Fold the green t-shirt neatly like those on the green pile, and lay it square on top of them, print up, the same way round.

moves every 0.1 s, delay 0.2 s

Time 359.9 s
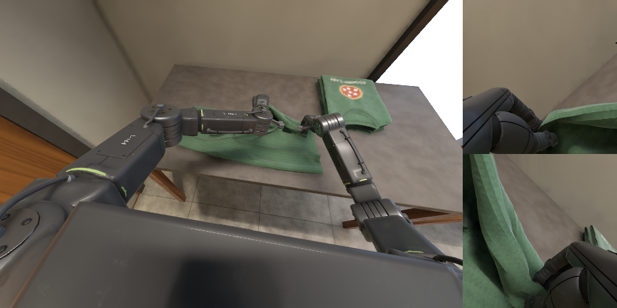C560 R582639363501600509515491598002t513530605i518547605m504543606r489540602l476544592e593605262 L534620379509584554487555417000t520463605i516453607m504462604r490462602l477460592e455578315

R505485508507500499500t500510499i500493498m500496498
R505484508507500499500t500509498i499496499m500496498
R505485507507500499500t501516495i498493498m500494497
R504487507506500499500t502524491i498488495m501493496
R503489506506500499500t502526490i498486494m501492495
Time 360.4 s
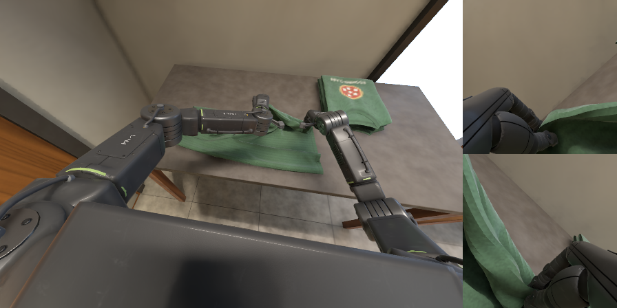C560 R584634367503598518515482597000t513532606i519543606m503541607r489538602l476540592e595604262 L534620379509584554487555417000t520463605i516453607m504462604r490462602l477460592e455578315

R502491505
R501494502503500499500
Ri493490496
hold
R499499499500500500500i495488495
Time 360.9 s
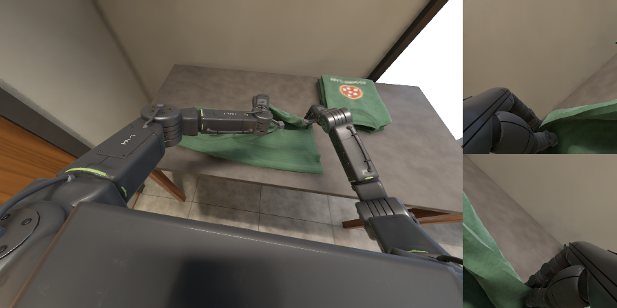C560 R586629370504597525515474595000t513534606i523541605m503541607r489538602l476540592e595603263 L534620379509584554487555417000t520463605i516453607m504462604r490462602l477460592e455578315

Ri500486494
hold
hold
hold
hold
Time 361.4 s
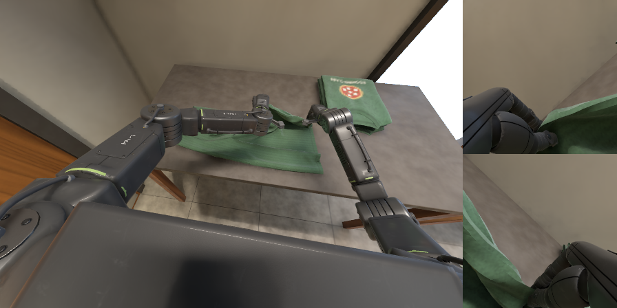C560 R586629370504597526515474595000t510535605i515545606m502542607r489538602l476540592e595603263 L534620379509584554487555417000t520463605i516453607m504462604r490462602l477460592e455578315

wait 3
R501497502501500500500 L499500502
R503494505503500500500 L499501505499500500500
R505492509504500499500 L499503508
R506491511505500499500 L499504510499500501500
R507491512506500499500 L499505511499500501500
R507491513507500499500 L499505512499500500500
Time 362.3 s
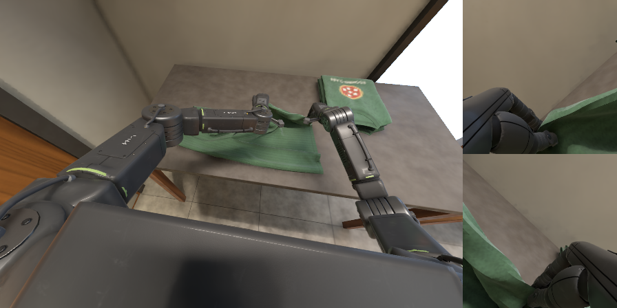C560 R587628372504596529515471595000t511535605i515545606m503542607r489538602l476540592e595603263 L534621381509584553487554417000t520463605i516453607m504462604r490462602l477460592e456578315

R507492514507500499500 L499505513498500500500
R507494516507500498500 L499505513
R507496517507500498500 L499505514498500500500
R507497518508500498500 L499505514
R506499518508500499500 L499505513498500500500
